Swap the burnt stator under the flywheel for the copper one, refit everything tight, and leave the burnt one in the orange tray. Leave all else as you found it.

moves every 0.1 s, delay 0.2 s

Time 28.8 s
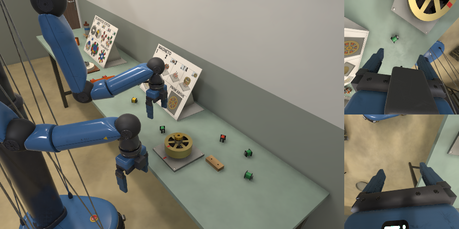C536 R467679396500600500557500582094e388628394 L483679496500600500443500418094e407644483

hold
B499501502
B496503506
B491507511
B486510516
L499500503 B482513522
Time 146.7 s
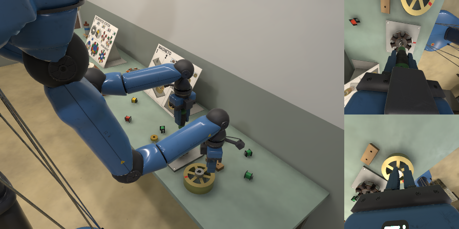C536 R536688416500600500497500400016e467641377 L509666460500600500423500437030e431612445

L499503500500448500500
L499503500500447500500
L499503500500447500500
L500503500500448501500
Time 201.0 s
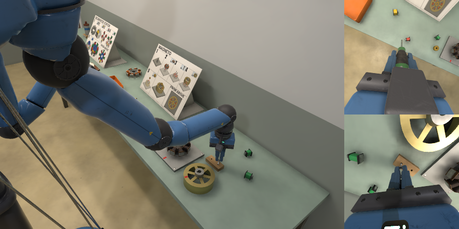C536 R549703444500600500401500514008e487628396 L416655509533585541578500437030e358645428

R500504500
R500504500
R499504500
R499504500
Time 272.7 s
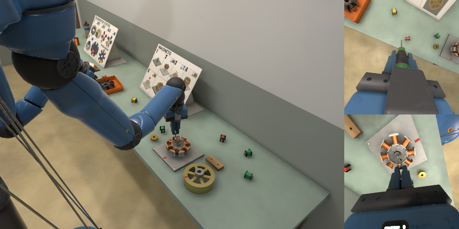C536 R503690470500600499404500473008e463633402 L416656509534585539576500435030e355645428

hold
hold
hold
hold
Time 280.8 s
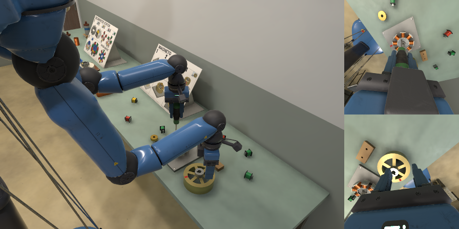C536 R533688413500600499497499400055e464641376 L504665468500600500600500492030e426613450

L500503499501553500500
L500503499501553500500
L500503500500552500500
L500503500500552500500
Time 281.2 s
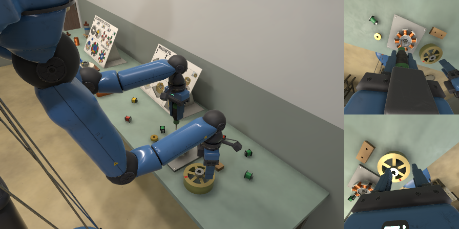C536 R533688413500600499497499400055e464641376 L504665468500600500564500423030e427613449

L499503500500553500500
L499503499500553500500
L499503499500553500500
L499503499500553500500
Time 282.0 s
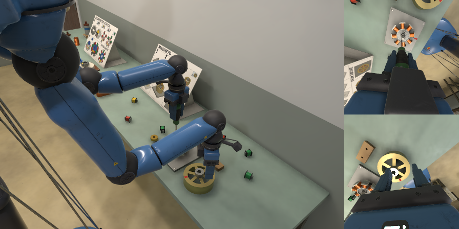C536 R533688413500600499497499400055e464641376 L504665467500600500422500437030e427613449

L499503500500553500500
L499503500500553500500
L499503500500552500500
L499503500500552500500
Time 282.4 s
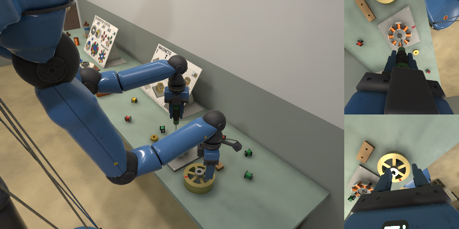C536 R533688413500600499497499400055e464641376 L504665467500600500401500511030e426613449

L499503501500553500500
L499502501499548500500
L499498501499523500500
L499495500500494500500
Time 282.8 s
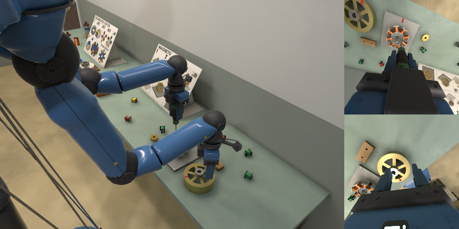C536 R533688413500600499497499400055e464641376 L504665467500600500437500578030e426614449

L500494499500471500500
L500497499500457500500
L500498499500451500500
L500499499500450500500
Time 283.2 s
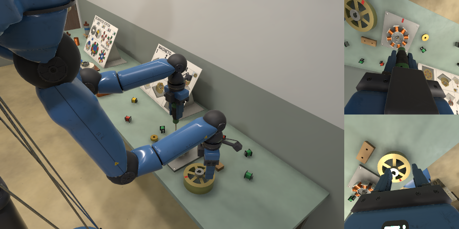C536 R533688413500600499497499400055e464641376 L504664467500600500424500565030e426614449

L500499499500450500500
L500500500500449500500
L501500500500449500500
L501500500500449500500
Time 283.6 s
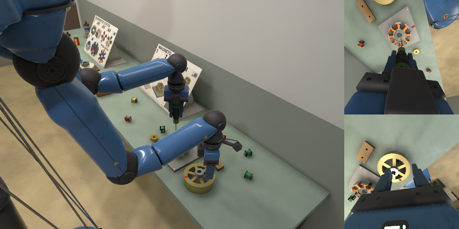C536 R533688413500600499497499400055e464641376 L504663467500600500400500495030e426614449

L500499500500450500500
L500499500500450500500
L500499500500450500500
L500499500500450500500
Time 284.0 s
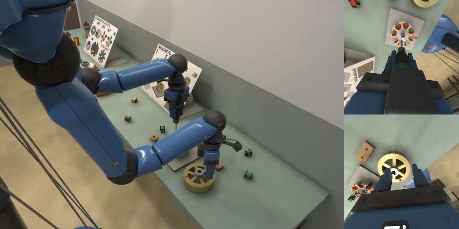C536 R533688413500600499497499400055e464641376 L504664467500600500440500420030e426613449

L500500501499449500500
L500500501499449500500
L500499501500449500500
L500499500500450500500
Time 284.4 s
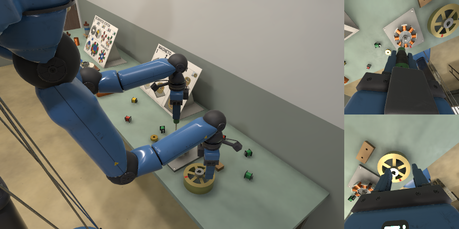C536 R533688413500600499497499400055e464641376 L504664468500600500503500400030e427613449

L500500500500450500500
L499500500500450500500
L499499500500450500500
L499499501500450500500
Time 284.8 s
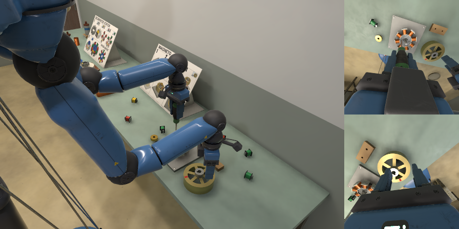C536 R533688413500600499497499400055e464641376 L504664468500600500572500431030e427613449

L499499501500449500500
L499500500500449500500
L499500500500449500500
L500500500500452500500
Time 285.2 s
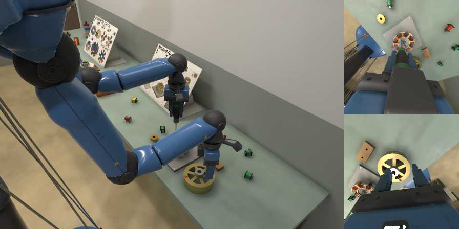C536 R533688413500600499497499400055e464641376 L504663468500600500600500501030e427613450

L500503500500463500500
L499507499500477500500
L499506499500489500500
hold
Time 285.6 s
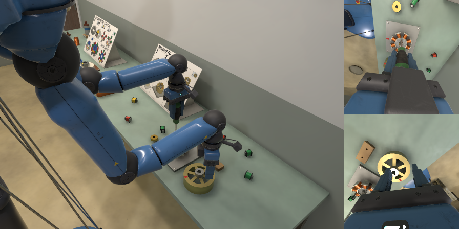C536 R533688413500600499497499400055e464641376 L504665468500600500580500560030e426613450

hold
hold
L500503500500523500500
L500503501500546500500
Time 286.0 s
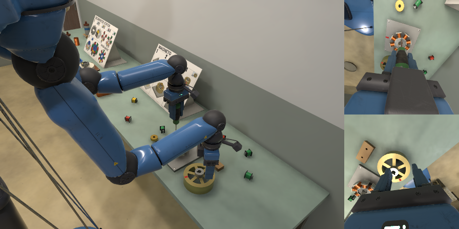C536 R533688413500600499497499400055e464641376 L504665468500600500577500564030e426613449

L500503501500554500500
L500503500500554500500
L500503500500555500500
L500503500500555500500
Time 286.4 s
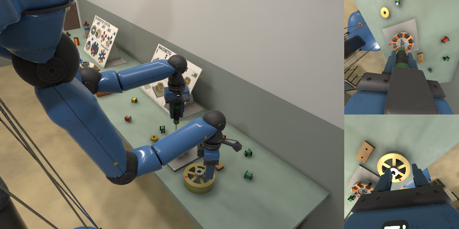C536 R533688413500600499497499400055e464641376 L504665468500600500600500506030e426613450

L500503499500555500500
L500503499501555500500
L500503499501555500500
L500503500500555500500
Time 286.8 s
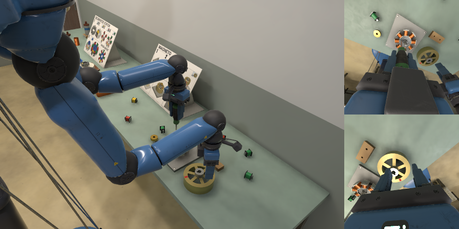C536 R533688413500600499497499400055e464641376 L504665468500600500573499431030e427613450

L500503500500554500500
L500503499500555500500
L499503499501555500500
L499503499500555500500
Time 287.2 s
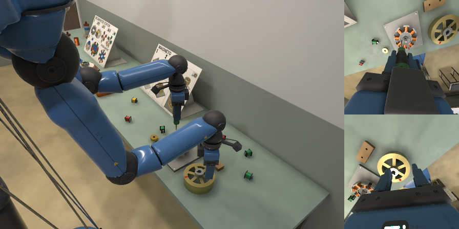C536 R533688413500600499497499400055e464641376 L504665467500600500500500400030e427613450

L499503500500555500500
L499503500500555500500
L499503500500555500500
L499503500500555500500
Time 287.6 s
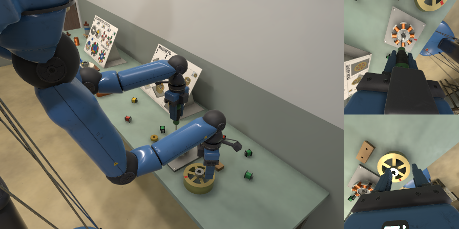C536 R533688413500600499497499400055e464641376 L504665467500600500420500440030e427613449

L499503500500555500500
L498503500500555500500
L498503501500555499500
L499503501500555500500
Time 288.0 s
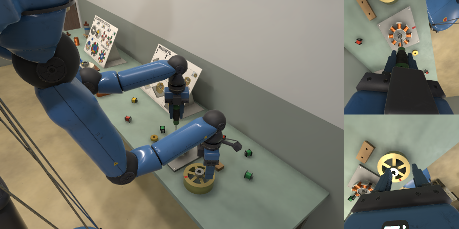C536 R533688413500600499497499400055e464641376 L504665467500600500400500508030e427613449

L500503501500555500500
L500502501500550500500
L500498500500524500500
L500495500500495500500
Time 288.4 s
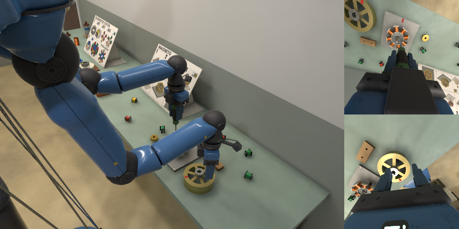C536 R533688413500600499497499400055e464641376 L504665467500600500437500578030e426614449

L500494499500471500500
L500496499500456500500
L500499499500451500500
L500500500500450500500
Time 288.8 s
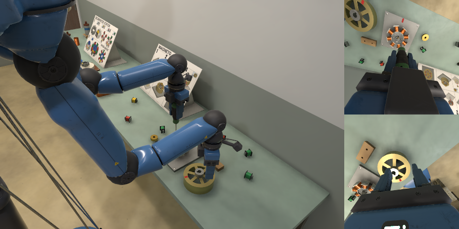C536 R533688413500600499497499400055e464641376 L504664467500600500424500565030e426614449

L500499500500450500500
L500499500500449500500
L500500500500449500500
L500500499500450500500
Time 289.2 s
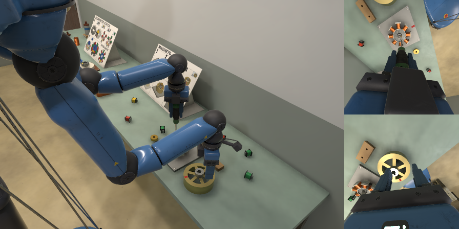C536 R533688413500600499497499400055e464641376 L504664467500600500401500485030e426614449

L501499500500450500500
L501499500500449500500
L500499500500449500500
L500500500500450500500
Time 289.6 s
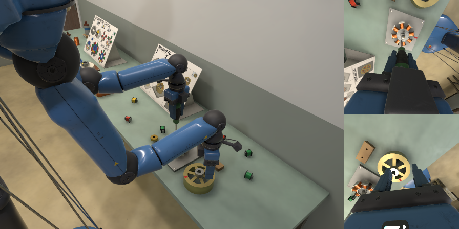C536 R533688413500600499497499400055e464641376 L504664467500600500432500426030e427613449

L500500501500450500500
L500499501500449500500
L500499501500449500500
L500499501500450500500
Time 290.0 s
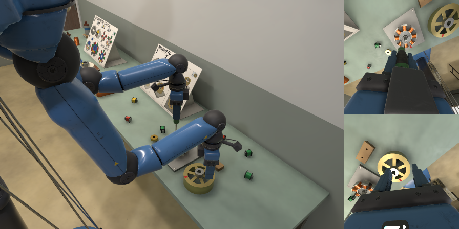C536 R533688413500600499497499400055e464641376 L504664468500600500503500400030e427613449

L500499501500450499500
L500499500500449499500
L499500500500449500500
L499500500499450500500
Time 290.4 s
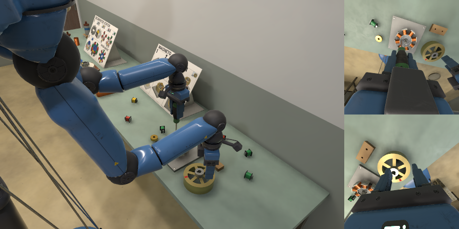C536 R533688413500600499497499400055e464641376 L504664468500600500572500431030e427613450

L499500500500450500500
L499500500500450500500
L499499500500450500500
L499500500500451500500
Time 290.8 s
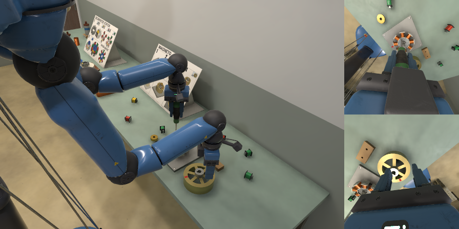C536 R533688413500600499497499400055e464641376 L504664468500600500600500501030e427613450

L499503500500463500500
L499507499500477500500
L500505499500488500500
L499503499
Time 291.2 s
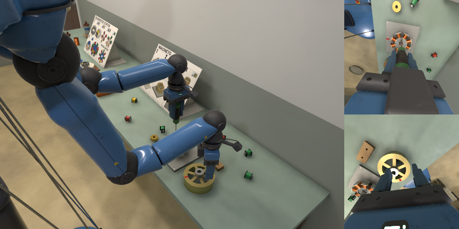C536 R533688413500600499497499400055e464641376 L504665468500600500581500559030e426613450

hold
hold
L500503500500523500500
L500503500500546500500
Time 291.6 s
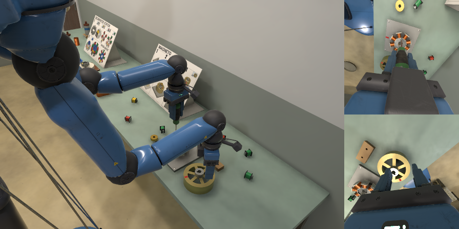C536 R533688413500600499497499400055e464641376 L504665468500600500576500565030e426614449

L500503500500554500500
L500503500500555500500
L500503500500555501500
L500503500500555501500
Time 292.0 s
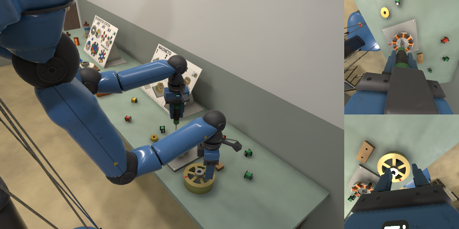C536 R533688413500600499497499400055e464641376 L504665468501600500600499506030e426613449

L500503500500555500500
L500503500500555500500
L500503500500555500500
L500503500500555500500
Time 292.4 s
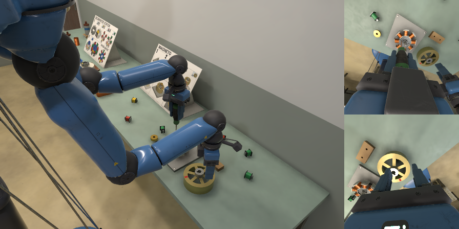C536 R533688413500600499497499400055e464641376 L504665468500600500573500431030e427613450

L499503499501555500500
L499503499501555500500
L499503500500555500500
L499503500500555500500
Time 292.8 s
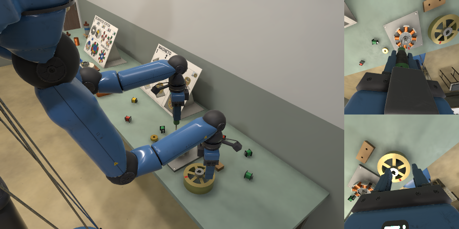C536 R533688413500600499497499400055e464641376 L504665467500600500499500400030e427613449

L499503500500554500500
L499503500500555500500
L499503500500555500500
L499503500500555500500
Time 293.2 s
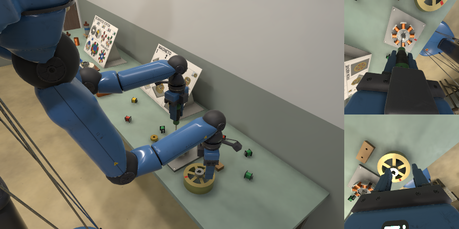C536 R533688413500600499497499400055e464641376 L504665467500600500426500432030e427613449

L499503500500555500500
L499503500500555499500
L499503501500555499500
L499503501500555500500
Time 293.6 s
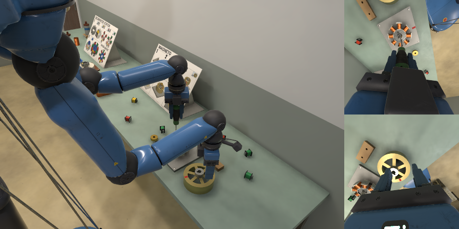C536 R533688413500600499497499400055e464641376 L504665467500600500400500508030e427613449

L499503501500554500500
L499502501500550500500
L499499500500524500500
L499495500500495500500
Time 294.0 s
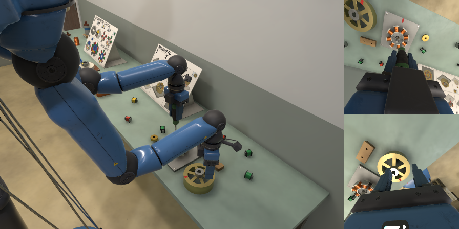C536 R533688413500600499497499400055e464641376 L504665467500600500437500577030e426614449

L500494500500472500500
L500496499500457500500
L500499499500450500500
L501500499500450500500
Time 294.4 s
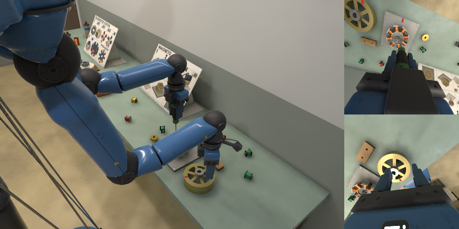C536 R533688413500600499497499400055e464641376 L504664468500600500425500566030e426614449

L501499499500450500500
L500499499500449500500
L500500500500449500500
L500500500500450500500
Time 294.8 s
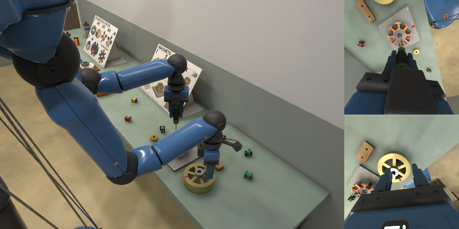C536 R533688413500600499497499400055e464641376 L504664467500600500400500495030e426614449

L501499500500450500500
L501499500500450500500
L501499500500449500500
L500500501499449500500
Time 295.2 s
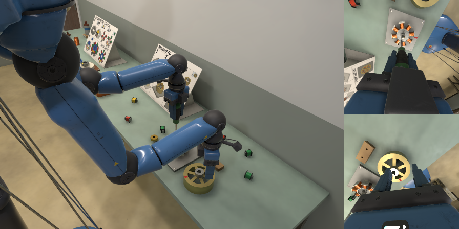C536 R533688413500600499497499400055e464641376 L504664467500600500432500427030e426614449

L500500501499449500500
L500500501500450500500
L500499500500450500500
L500499500500449500500
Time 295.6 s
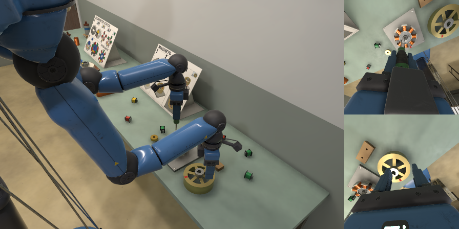C536 R533688413500600499497499400055e464641376 L504664468500600500503500400030e427613450

L500499500500449500500
L499499501500450500500
L499499501500450500500
L499500501500450500500
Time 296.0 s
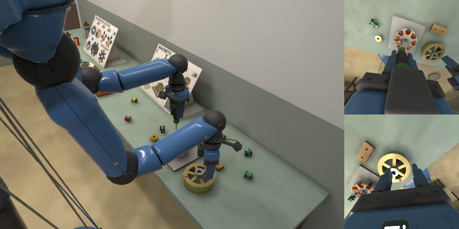C536 R533688413500600499497499400055e464641376 L504664468500600500572500431030e427613449

L499500500500449500500
L499499500500449500500
L499499500500450500500
L499500500500452500500
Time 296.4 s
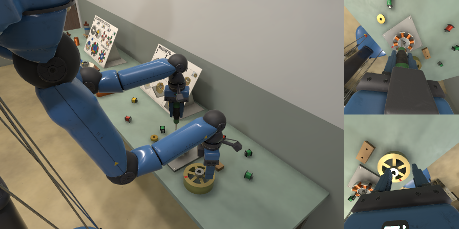C536 R533688413500600499497499400055e464641376 L504664468500600500600500501030e427613450

L499504500500463500500
L500507500500477500500
L500505500500489500500
L499503500
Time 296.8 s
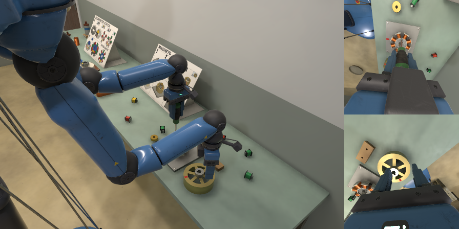C536 R533688413500600499497499400055e464641376 L504665468500600500581500559030e426613450

hold
L499503500500500500500
hold
hold
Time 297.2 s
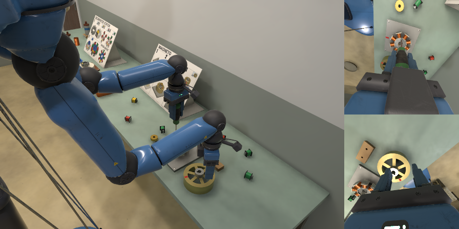C536 R533688413500600499497499400055e464641376 L504665468500600500577500564030e426613450

L500503500500523500500
L500503500500546500500
L500503500500554500500
L500503500500555500500
